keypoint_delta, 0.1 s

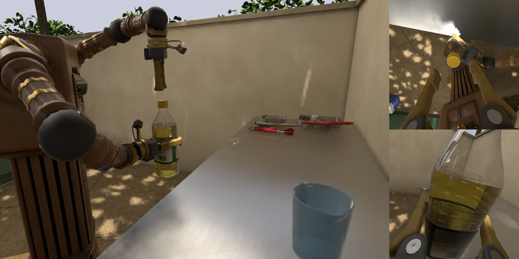R -104 260 842, 63 -1 78, 78 0 -63, 88. L -118 61 829, 0 100 0, -2 0 -100, 62. Camera 1329, -1 26 97, 100 3 0

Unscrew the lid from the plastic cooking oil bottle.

R500498500507501494492501506 L501522499500499506500499497
